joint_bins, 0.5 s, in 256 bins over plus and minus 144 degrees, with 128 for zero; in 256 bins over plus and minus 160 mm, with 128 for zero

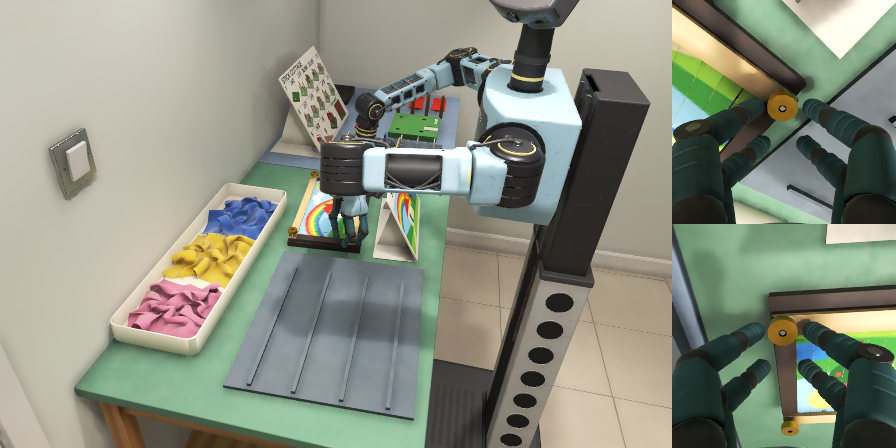R joints 68 73 -89 112 -107 71 129, 430 -321 50, 8 1 -100, -4 100 0, 30, tips 18 -24 131, 19 23 131, -19 20 130, -19 -20 131. L joints 90 13 -112 101 -98 71 -137, 394 5 50, 6 6 -100, -69 72 0, 30, tips 18 23 131, 19 -24 131, -19 -20 130, -19 19 130. Torso joints 709. Base. Camera 181 1044 798, 19 -81 -56, -97 -24 2

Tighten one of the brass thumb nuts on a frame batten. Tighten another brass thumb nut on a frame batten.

130 128 126 128 132 127 83 69 128 128 128 128 128 128 128 129 128 128 127 128 126 129 130 128 130 131 171 70 128 128 128 128 128 128 128 127 128 128 129 128 127 128 128 128
